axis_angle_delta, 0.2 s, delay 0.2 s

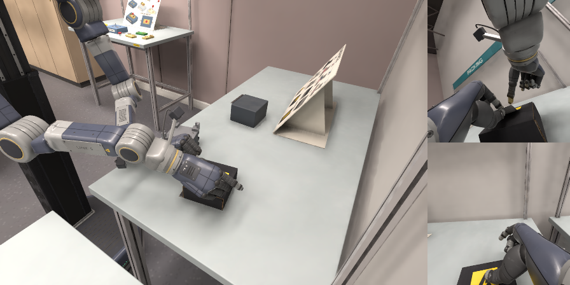R 723 54 85, 29 66 -70, 95 -27 14, 49, tips 15 3 125, 15 90 125, 6 43 74, -10 40 66, -21 39 60. L 631 78 72, 85 13 -51, -46 -28 -84, 0, tips 15 -41 123, 17 -50 125, 6 -45 62, -10 -43 56, -22 -42 51. Base. Camera 914 -360 527, -40 71 -58, 86 50 3

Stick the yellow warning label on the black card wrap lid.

right position: -0.2 1.4 -0.7; rotation: 0.16 -0.47 -0.87 0.1; gripper: 4.8; thumb: 0.0 0.0 0.0; index: 0.0 0.0 0.1; middle: 0.0 0.0 0.0; ring: 0.0 0.0 0.0; little: 0.0 0.0 0.0
left position: -0.2 -0.1 -0.8; rotation: -0.19 0.98 0.00 4.7; gripper: 0.1; thumb: 0.4 -1.3 -0.5; index: 0.2 1.2 -0.5; middle: 0.0 0.0 0.0; ring: 0.0 0.1 0.0; little: 0.0 0.0 0.0
base: 0.0 0.0 0.0
